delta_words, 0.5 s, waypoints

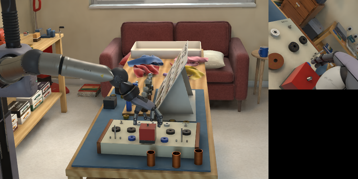R 30 598 1415, 0 100 5, 99 1 -15, 74, tips 12 -4 104, 20 82 106, 6 83 106, -8 34 55. Base. Camera 718, -1 31 95, 100 3 0

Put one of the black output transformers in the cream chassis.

R left 38 up 38 away 100 tipnear 1 ccw 19 open 1t500500500i500500500m500500500r500500500 B500500500
